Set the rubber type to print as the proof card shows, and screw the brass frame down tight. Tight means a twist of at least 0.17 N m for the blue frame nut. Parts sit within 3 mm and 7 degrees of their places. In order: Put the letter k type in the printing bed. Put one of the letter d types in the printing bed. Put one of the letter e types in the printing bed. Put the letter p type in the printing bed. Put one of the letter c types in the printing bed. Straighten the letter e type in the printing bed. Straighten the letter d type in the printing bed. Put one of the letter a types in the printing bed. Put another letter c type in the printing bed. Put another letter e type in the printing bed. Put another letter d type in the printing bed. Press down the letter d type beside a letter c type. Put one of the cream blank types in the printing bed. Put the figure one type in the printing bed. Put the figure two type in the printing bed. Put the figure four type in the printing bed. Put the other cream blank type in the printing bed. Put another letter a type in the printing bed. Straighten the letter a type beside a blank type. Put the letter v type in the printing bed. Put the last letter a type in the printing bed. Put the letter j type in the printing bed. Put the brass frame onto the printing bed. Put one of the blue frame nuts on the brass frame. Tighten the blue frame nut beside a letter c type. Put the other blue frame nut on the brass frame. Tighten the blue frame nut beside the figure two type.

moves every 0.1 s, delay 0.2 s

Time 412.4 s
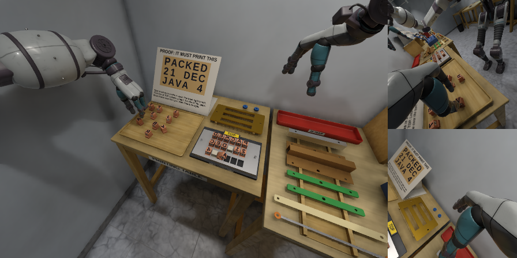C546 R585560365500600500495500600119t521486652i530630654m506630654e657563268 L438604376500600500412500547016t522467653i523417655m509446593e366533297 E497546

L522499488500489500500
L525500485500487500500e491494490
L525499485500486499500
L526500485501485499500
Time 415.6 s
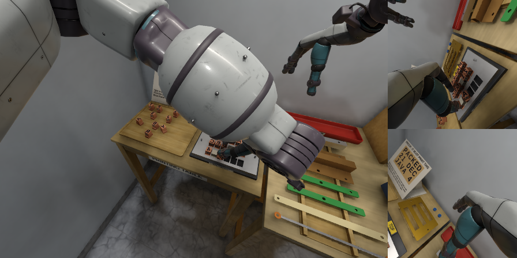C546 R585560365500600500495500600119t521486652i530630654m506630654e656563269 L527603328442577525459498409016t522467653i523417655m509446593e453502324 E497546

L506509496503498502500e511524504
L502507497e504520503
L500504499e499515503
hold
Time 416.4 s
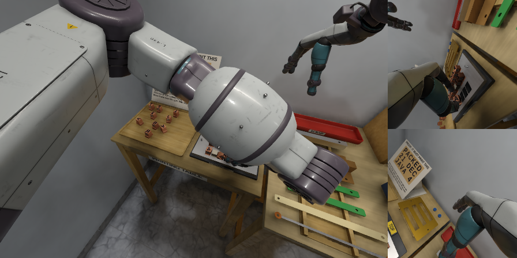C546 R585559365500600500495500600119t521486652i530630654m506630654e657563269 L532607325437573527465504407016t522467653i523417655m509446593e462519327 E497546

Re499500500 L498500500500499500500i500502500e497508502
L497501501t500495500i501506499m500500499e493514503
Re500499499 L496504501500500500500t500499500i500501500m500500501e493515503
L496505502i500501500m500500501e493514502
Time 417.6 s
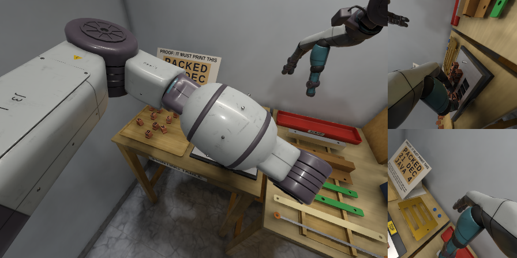C546 R585560365500600500495500600119t521486652i530630654m506630654e657564269 L529612326437573527465504406011t521464653i524420655m509446593e455532329 E497546

L498502501
L498502500i499500500
hold
hold
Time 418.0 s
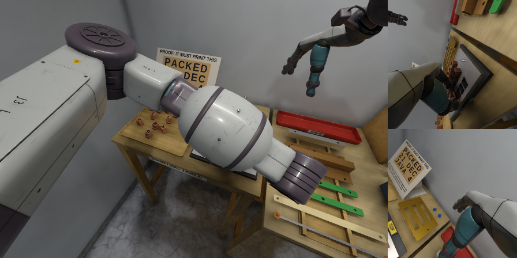C546 R585560365500600500495500600119t521486652i530630654m506630654e657564269 L528613327437573527465504406011t521464653i524420655m509446593e454533329 E497546

hold
Lt500498500i500501500
Lt500496500i500504500
Lt500496500
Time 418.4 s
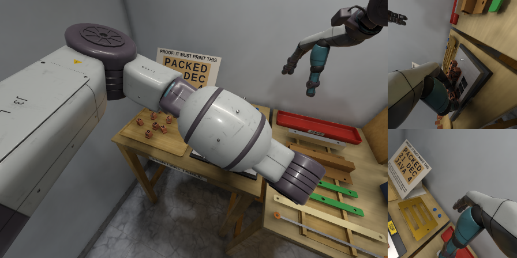C546 R585560365500600500495500600119t521486652i530630654m506630654e657564269 L528614327437573527465504406011t521464653i523420655m509446593e454533329 E497546

Lt500501500i501504500
Lt500499500i500502500m500500499
Lt501494498i501506498m500500497
Lt501490498i501509497m500501496
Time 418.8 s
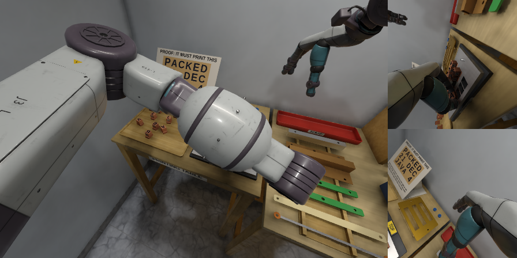C546 R585560365500600500495500600119t521486652i530630654m506630654e657564269 L528614327437573527465504406007t521462653i523423655m509446593e454533329 E497546

Lt501495499i501505499m500500496
Lt500497499i500503499m500500496
Lm500500496
Lm500500496
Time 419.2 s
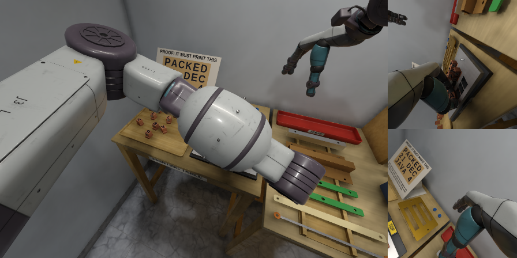C546 R585560365500600500495500600119t521486652i530630654m506630654e657564269 L528614327437573527465504406005t522460653i524424655m509446589e454533329 E497546

Lm500500496
hold
L500499500i501504499m500499497
L501498500t500496499i501505499
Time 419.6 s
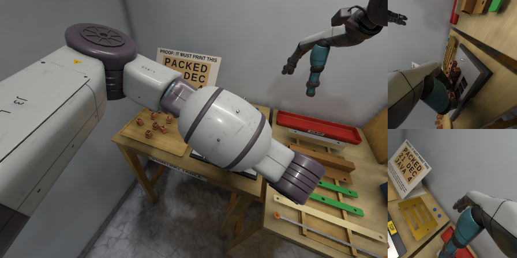C546 R585560365500600500495500600119t521486652i530630654m506630654e657564269 L528614327437573527465504406006t522460653i524424654m509446584e454533329 E497546

L502497500m500499498
L503497499
L503496499
L503495499
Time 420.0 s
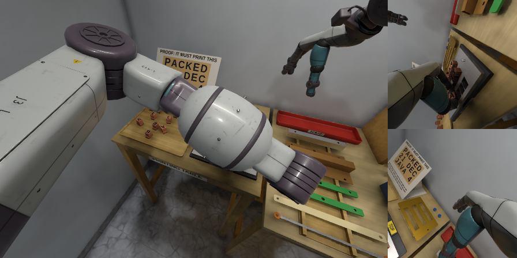C546 R585560365500600500495500600119t521486652i530630654m506630654e657564269 L528613327437573527465504406006t521461653i524424655m509445581e454533329 E497546

L503494499500500499500e502494500
L502493499499500497500e499488499
L499493500499500495500e493483499
L496492501498500491500t501494499i501506498m500500499e483478499
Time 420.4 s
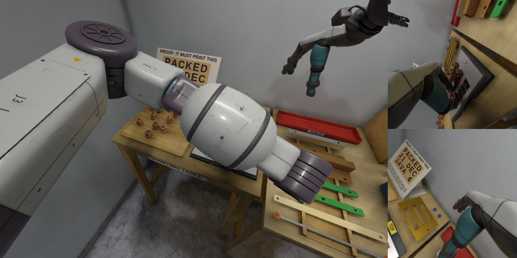C546 R585560365500600500495500600119t521486652i530630654m506630654e657564269 L529611326437573527465504406006t521461653i524424655m509445581e455531329 E497546

L495494501496501488500e477477498
Re500500500 L494492502495501485500t501493498i501507498m500500499e467479497
L494492502495500483500t501491498i501508498m500500499
L493493502495500482500t501490497i501509497
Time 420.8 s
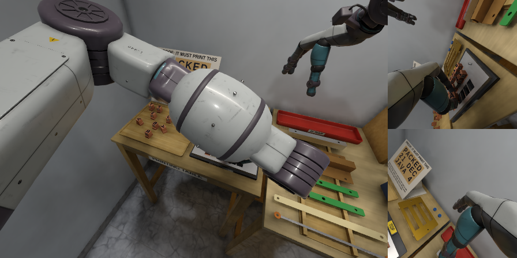C546 R585560365500600500495500600119t521486652i530630654m506630654e657564269 L529607326446581525465506406006t521461653i524424654m509444580e449522328 E497546

L492497502495501482500i501510497e449510496
L492496503495501482500t501489497i501512497
L493496503495501483500t501488497
L493496503495501483500i502512496e449526489
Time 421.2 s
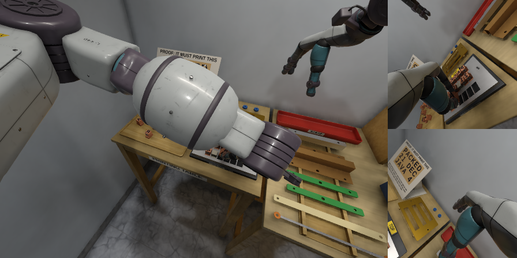C546 R585560365500600500495500600119t521486652i530630654m506630654e657564269 L527605327471594518466508406005t521460652i524424654m509445579e425523326 E497546

L493498502495501484500
L493500502496500485500
L494502501497500487500
L496501502498500490500
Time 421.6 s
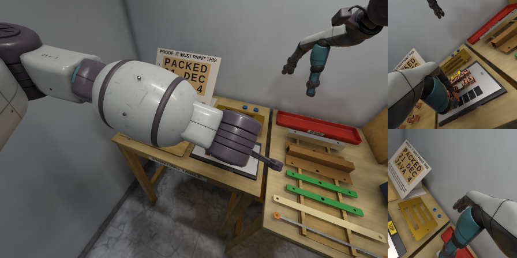C546 R585561365500600500495500600119t521486652i530630654m506630654e657564268 L525605328494599512467509406005t521460653i524425654m509445579e406534322 E497546

L498501502498500494500
hold
L500500500500501499500
hold
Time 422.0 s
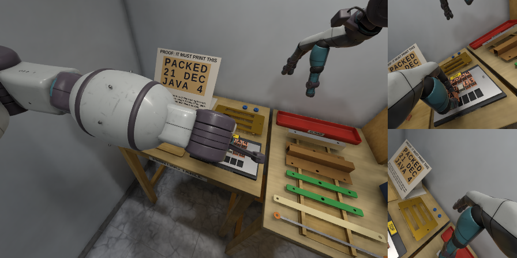C546 R585561365500600500495500600119t521486652i530630654m506630654e657564268 L524606328506599509468510406005t521460653i524425654m509445579e399538319 E497546

hold
L500501499
L501502499500499502500
L502502500500498503500
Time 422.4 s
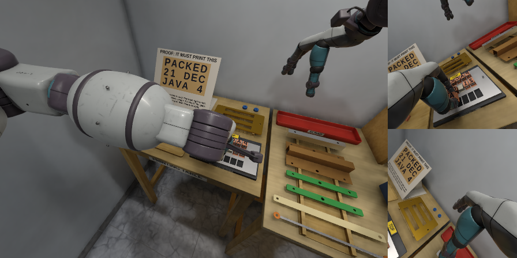C546 R585561365500600500495500600119t521486652i530630654m506630654e657564268 L524606328507599509467510406005t521460653i524425654m509445579e398538319 E497546

L502502500501499504500
L501503500501499504500
L501504500
L500505500
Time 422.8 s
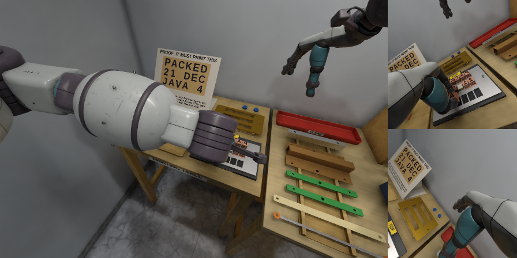C546 R585561365500600500495500600119t521486652i530630654m506630654e657564268 L524606328503600509468510406005t521460653i524425654m509445579e401538320 E497546

L500504500
L500504500e501499501
L500504500
L500504500
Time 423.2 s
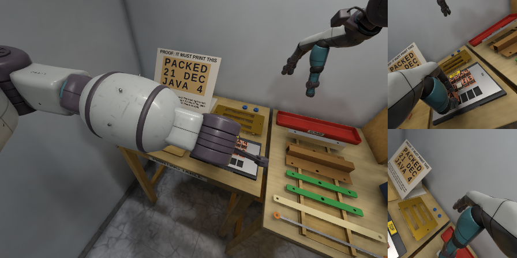C546 R585561365500600500495500600119t521486652i530630654m506630654e657564268 L525608328501600509469509405005t521460653i524425654m509445579e403538321 E497546

L500503500
L500503500
L500503500
L500503500t503487497
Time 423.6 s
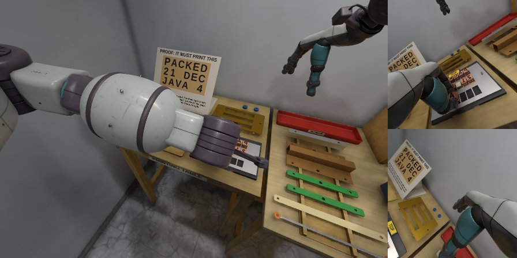C546 R585560365500600500495500600119t521486652i530630654m506630654e657564269 L525609328501600510469509405005t521460653i524425654m509445579e403538321 E497546

L501502500
L501501500
L500502500
hold
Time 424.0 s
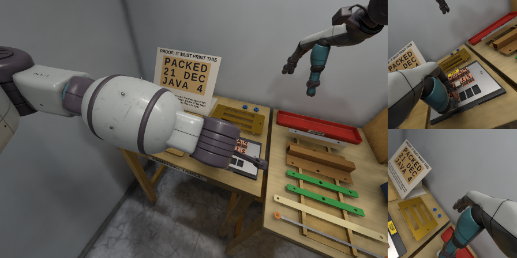C546 R585560365500600500495500600119t521486652i530630654m506630654e657564269 L525610328501600509469509405004t521459653i524424654m509445579e403539321 E497546

L500502499
L501500500
hold
hold
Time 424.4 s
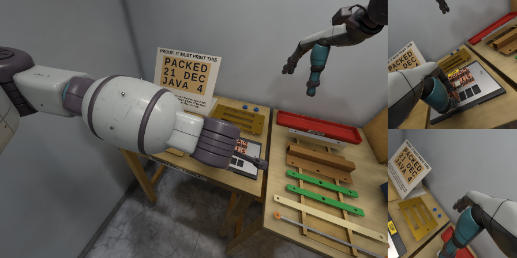C546 R585560365500600500495500600119t521486652i530630654m506630654e657564269 L525610328501600509469509405004t521459653i524424654m509445579e403539321 E497546

hold
hold
hold
hold
L500500500
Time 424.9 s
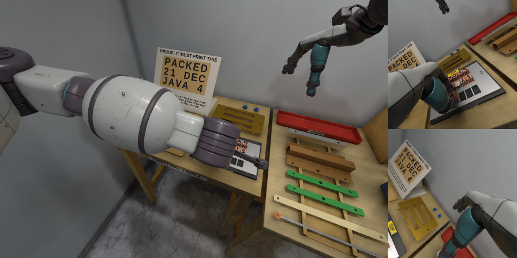C546 R585560365500600500495500600119t521486652i530630654m506630654e657564269 L525610328501600509469509405004t521459653i524424654m509445579e403539321 E497546

L499499500
hold
L499500500
hold
L500501500
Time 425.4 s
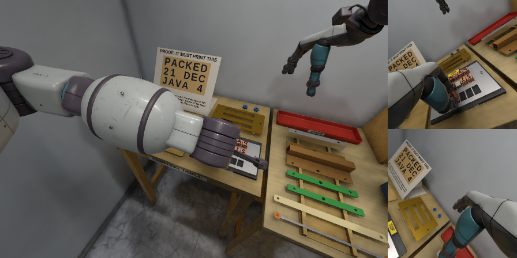C546 R585560365500600500495500600119t521486652i530630654m506630654e657564269 L524610328501600509469509405004t522459653i524424654m509445579e403539321 E497546

L500501500
L500501500
L499502500
hold
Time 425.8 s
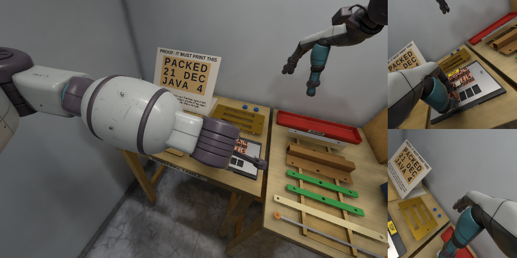C546 R585560365500600500495500600119t521486652i530630654m506630654e657564269 L524610328501600510469509405004t522459653i524424654m509445579e403539321 E497546

hold
L501501500499500501500
hold
L500501500498500500500
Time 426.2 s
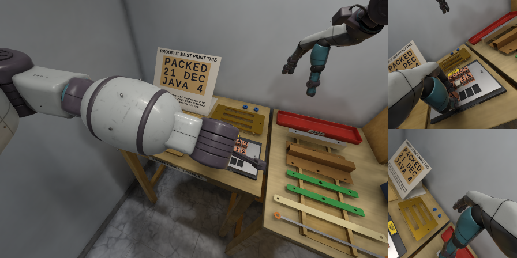C546 R585560365500600500495500600119t521486652i530630654m506630654e657564269 L524611328501600509469509405004t522459653i524424654m509445579e403539320 E497546

L500502501498500500500
hold
hold
hold
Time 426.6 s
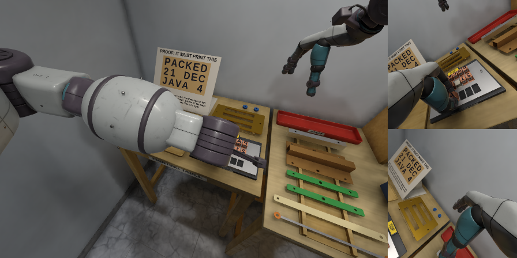C546 R585560365500600500495500600119t521486652i530630654m506630654e657564269 L524611328500600507469507405004t522459653i524424654m509445579e403539321 E497546

Lt501494498i501506498
Lt500501500i500501500
Li500499500
hold
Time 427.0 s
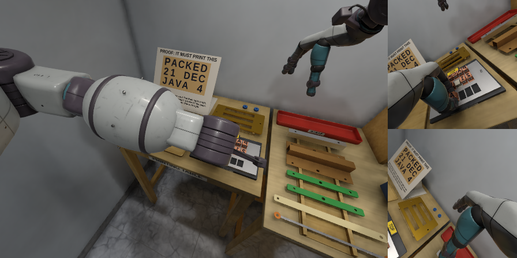C546 R585560365500600500495500600119t521486652i530630654m506630654e657564269 L524611328500600507469507405005t522459653i524424654m509445579e403539321 E497546

Lt501500500i500499500
Lt501501500i500499500
Lt500502500i499498500
Lt500502500i500498500
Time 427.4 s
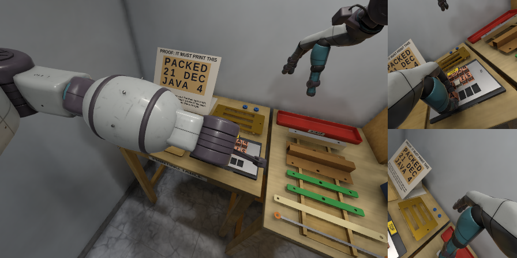C546 R585560365500600500495500600119t521486652i530630654m506630654e657564269 L524611328500600507469507405007t522461653i524422655m509445579e403539321 E497546

Lt500503500i500499500m500500502
Lm500499504
Lt500501500m500500507
Lt499501500i499499500m500503506
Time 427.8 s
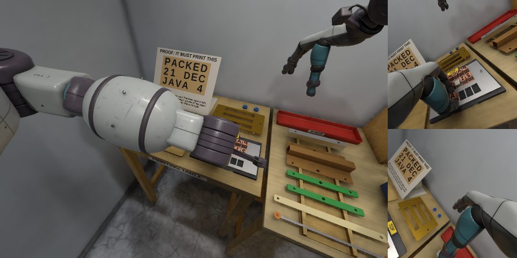C546 R585560365500600500495500600119t521486652i530630654m506630654e657564269 L524611328500600507469507405011t522463653i523420655m509445579e403539321 E497546

Lm500502506
Li500499500m500499504
Lm500498504
Lt500502500i500498500m500500503
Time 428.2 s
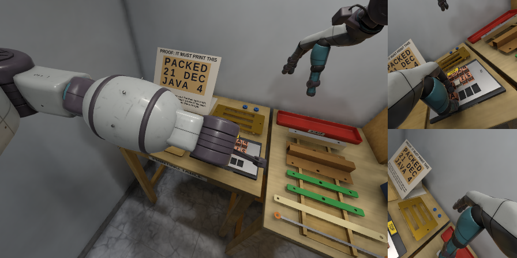C546 R585560365500600500495500600119t521486652i530630654m506630654e657564269 L524611328500600507469507405012t522465653i523419655m509447587e403539321 E497546

Lm500500502
Lt500501500m500500502
hold
hold
L500499500
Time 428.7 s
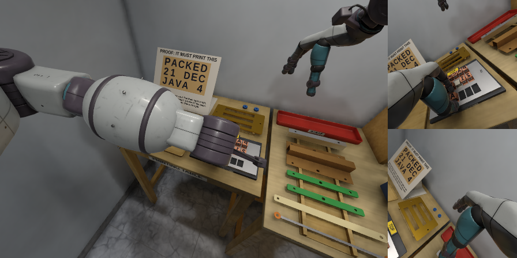C546 R585560365500600500495500600119t521486652i530630654m506630654e657564269 L524611328500600507469507405015t521467653i523417655m509445593e403539321 E497546

L500498500
L500496500
L500494500
L500492500498500500500
L500490501497500501500
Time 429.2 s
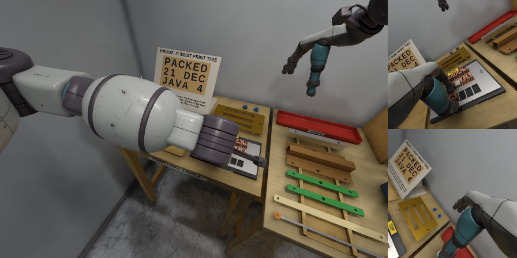C546 R585560365500600500495500600119t521486652i530630654m506630654e657564269 L524610328500600507469507405015t521467653i523417655m509445593e403539321 E497546

L498487502497501501500
L496485503497503500500e490486496
L490487506497506500500
L484492509497509500500
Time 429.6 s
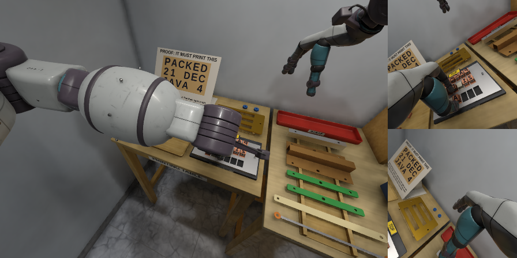C546 R585560365500600500495500600119t521486652i530630654m506630654e657564269 L524606328500600504468504405015t521467653i523417655m509445593e402536320 E497546

L479496512498512500500
L475499515499514500500e460496478
L472500517500516500500
L469500518500518499500
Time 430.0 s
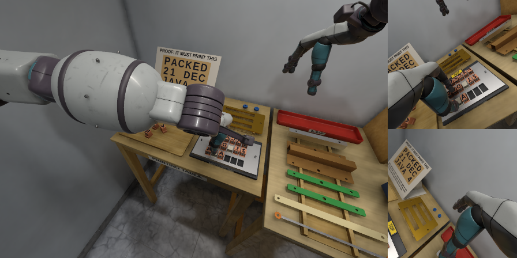C546 R585559365500600500495500600119t521486652i530630654m506630654e656564269 L518602331499600500457500410015t521467653i523417655m509445593e391532315 E497546

L468501517499519499500
L467499518499518499500e466493473
L467500518500518500500
L467501518500519500500
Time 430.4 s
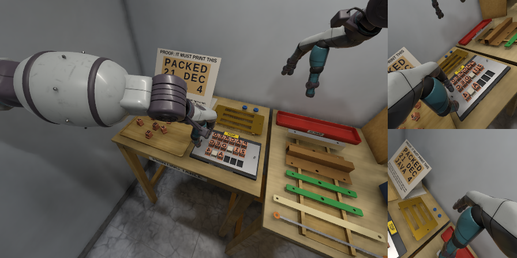C546 R585561365500600500495500600119t521486652i530630654m506630654e657564268 L506603339499600500435500424015t521467653i523417655m509445593e375532305 E497546

L468499519499519499500
L467500518499518499500e483498482
L468501518500518500500
L469501517500519500500
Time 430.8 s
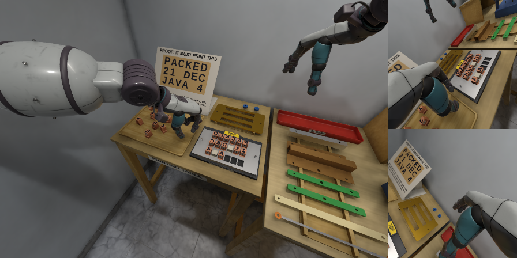C546 R585559365500600500495500600119t521486652i530630654m506630654e656564269 L492601346500600500417500445015t521467653i523417655m509445593e363528294 E497546

L469501517499519500500
L469500517499519500500
L469500517500519500500e497510497
L469501517500519501500
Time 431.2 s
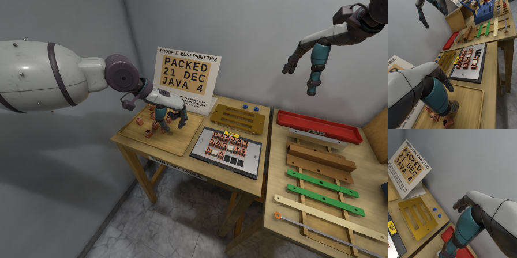C546 R585560365500600500495500600119t521486652i530630654m506630654e657564269 L479602353500600501405500469015t521467653i523417655m509445593e358531289 E497546

L469500518499519501500
L469500518499519501500
L469500518499518501500
L468501517500518501500e508503509
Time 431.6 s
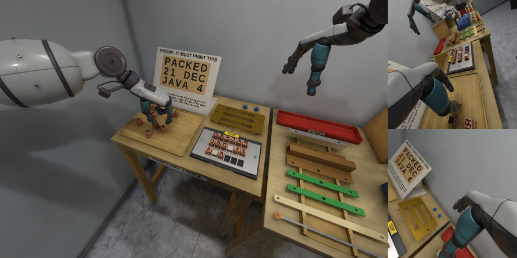C546 R585560365500600500495500600119t521486652i530630654m506630654e657564269 L465602361501600501400501496015t521467653i523417655m509445593e357536288 E497546

L468501518500519501500
L469502518500519502500
L471504517499518502500
L474505516499516502500
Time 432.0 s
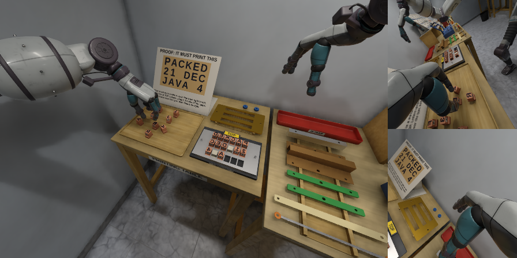C546 R585560365500600500495500600119t521486652i530630654m506630654e657564269 L450602369502600501404501527015t521467653i523417655m509445593e360540292 E497546

L478508513500513502500e512500512
L483511510500510502500
L489511507500507502500
L494510504500505502500
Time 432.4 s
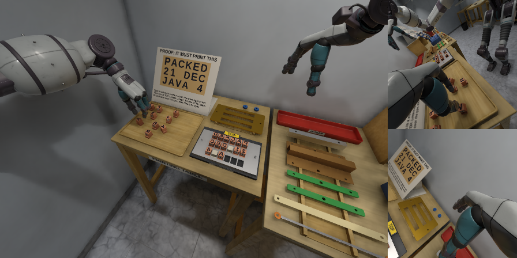C546 R585560365500600500495500600119t521486652i530630654m506630654e657564269 L441604375501600500411501545015t521467653i523417655m509445593e364541295 E497546

L497507502
L499504500
L500502500
hold
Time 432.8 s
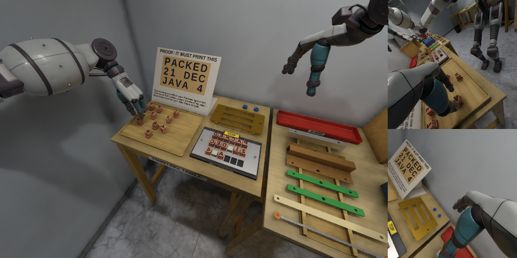C546 R585560365500600500495500600119t521486652i530630654m506630654e657564269 L437608377500600500415500552015t521467653i523417655m509445593e366543297 E497546

hold
hold
L500501499
L500502499
L500504500
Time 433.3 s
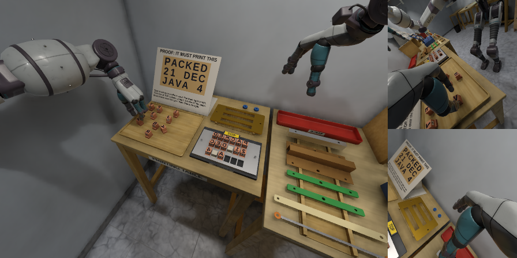C546 R585560365500600500495500600119t521486652i530630654m506630654e657564269 L437608377500600500415499552015t521467653i523417655m509445593e366543298 E497546

L500506500
L500507500
L500507500
L500507500
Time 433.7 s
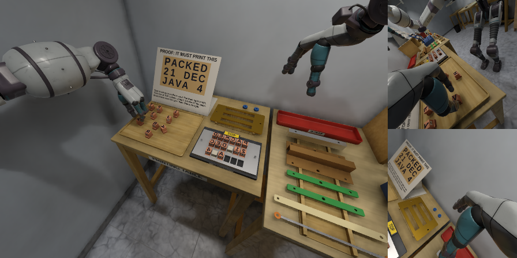C546 R585560365500600500495500600119t521486652i530630654m506630654e657564269 L437610377500600500415499552015t521467653i523417655m509445593e366544298 E497546

L500507500
L500506500
L500504500
L500502500
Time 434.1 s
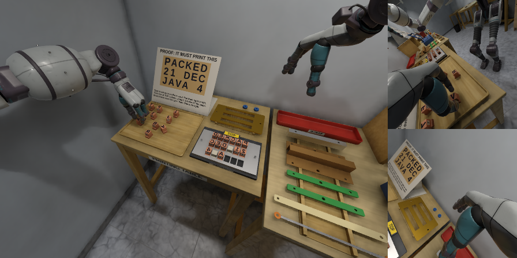C546 R585560365500600500495500600119t521486652i530630654m506630654e657564269 L437613377500600500415499552015t521467653i523417655m509445593e367545298 E497546

L500501500
Lt500496500i500503500
Lt500495500i500504500
Lt500495500i500504500
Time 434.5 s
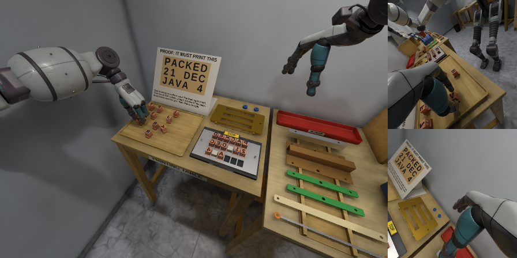C546 R585560365500600500495500600119t521486652i530630654m506630654e657564269 L437614377500600500415499552015t521466653i523417655m509445593e367546298 E497546

Lt500496500i501504500
Lt500496500i501504500
Lt500496500i501504500
Lt500498499i500502499
